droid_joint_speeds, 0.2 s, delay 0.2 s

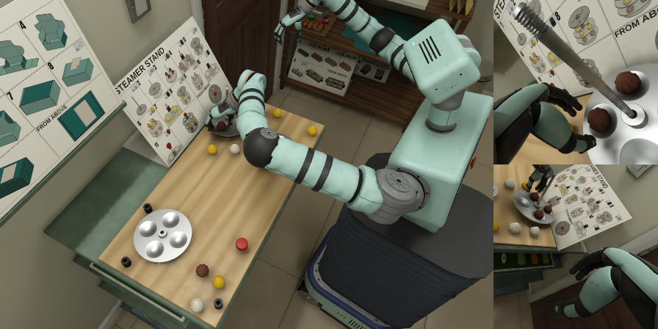R joints 78 50 -20 76 111 -110 21, 643 -229 1027, 0 0 -100, 70 71 0, 45, tips 12 11 105, 20 68 105, 5 68 106. L joints 109 47 -94 83 101 -103 139, 647 165 918, 1 0 -100, -71 -71 0, 40, tips 13 -13 104, 20 -66 105, 6 -66 106. Torso joints 168. Base. Camera 126 767 1795, 33 -49 -81, -81 -58 1

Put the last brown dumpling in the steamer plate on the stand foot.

[0.00, 0.00, 0.00, -0.01, 0.00, 0.00, -0.01, 0.44, 0.000, 0.000, 0.000, 0.000, 0.000, 0.000, 0.000, 0.000, 0.000, -0.04, 0.75, -0.02, 0.75, -0.12, 0.05, -0.01, 0.39, 0.000, 0.000, 0.000, 0.000, 0.000, 0.000, 0.000, 0.000, 0.000, 0.000, 0.000, 0.000, 0.00]
